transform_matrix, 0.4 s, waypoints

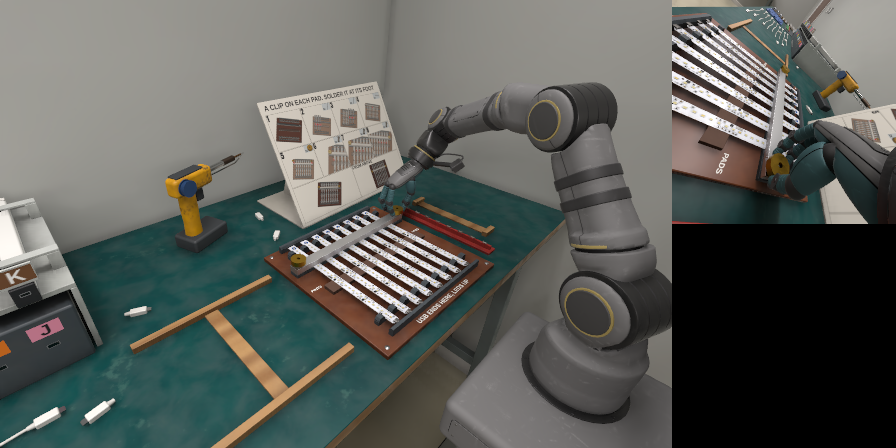R 502 -97 34, 0 0 -100, 41 91 0, 19, tips 9 23 104, 22 55 105, 3 55 105. Base. Camera 58 531 450, 62 -59 -52, -68 -73 2
matrix: -0.913 0.409 -0.004 0.502 0.408 0.913 0.004 -0.097 0.005 0.002 -1.000 0.034; gripper: 0.019; thumb: 0.009 0.023 0.104; index: 0.022 0.055 0.105; middle: 0.003 0.055 0.105
base: 0.000 0.000 0.000

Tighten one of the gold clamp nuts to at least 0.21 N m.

matrix: -0.827 0.562 0.002 0.504 0.562 0.827 -0.003 -0.096 -0.003 -0.002 -1.000 0.034; gripper: 0.000; thumb: 0.021 0.057 0.088; index: 0.016 0.030 0.094; middle: 0.004 0.043 0.100
